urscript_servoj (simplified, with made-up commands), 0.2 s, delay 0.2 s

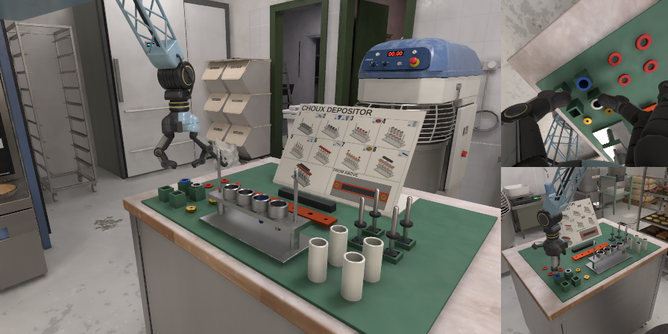R joints -55 73 -24 81 42 35 56, 636 466 1001, 0 -1 -100, 70 -71 0, 43, tips 0 -34 158, 30 124 157, 0 32 160, -30 124 157. Torso joints 893. Camera -15 -260 1277, 78 56 -28, 58 -82 -2
servoj([-0.9539, 1.2801, -0.4184, 1.4171, 0.7373, 0.6124, 0.9778])
rq_move(183)
set_thumb([0.000, -0.034, 0.158])
set_index([0.030, 0.124, 0.157])
set_middle([0.000, 0.032, 0.160])
set_ring([-0.030, 0.124, 0.157])
set_torso([0.893])

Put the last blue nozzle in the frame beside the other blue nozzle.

servoj([-0.9410, 1.3188, -0.4003, 1.3871, 0.7453, 0.5853, 0.9749])
set_index([0.030, 0.125, 0.157])
set_ring([-0.030, 0.125, 0.157])
